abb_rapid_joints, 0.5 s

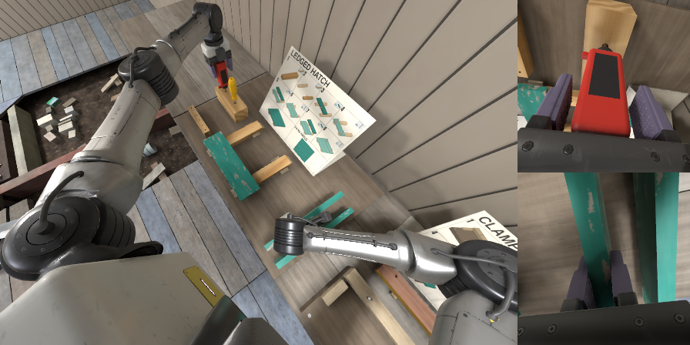R joints 82 12 -116 129 54 -88 -40, 313 -20 117, 29 -8 -95, -27 -96 0, 18. L joints 78 48 -73 31 84 -91 57, 606 598 206, -3 -11 -99, 96 -27 0, 66. Torso joints 349. Base. Head 41 68. Camera 203 38 713, 28 25 -93, 66 -75 0
T_ROB_R: MoveAbsJ [81.8,11.7,-115.7,129.2,54.1,-88.1,-40.0], vmax, fine, tool0;
T_ROB_R: g_MoveTo 17.9;
T_ROB_L: MoveAbsJ [78.0,47.6,-72.7,31.2,84.3,-90.8,57.2], vmax, fine, tool0;
T_ROB_L: g_MoveTo 65.8;
Set_torso [348.8];
Set_base [0.0,0.0,0.0];
Set_head [41.2,67.8];

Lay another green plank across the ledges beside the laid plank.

T_ROB_R: MoveAbsJ [92.2,7.6,-108.3,131.6,66.6,-94.6,-46.3], vmax, fine, tool0;
T_ROB_R: g_MoveTo 9.9;
T_ROB_L: MoveAbsJ [78.0,47.6,-72.7,31.1,84.2,-90.8,57.1], vmax, fine, tool0;
Set_base [0.0,-0.1,0.0];
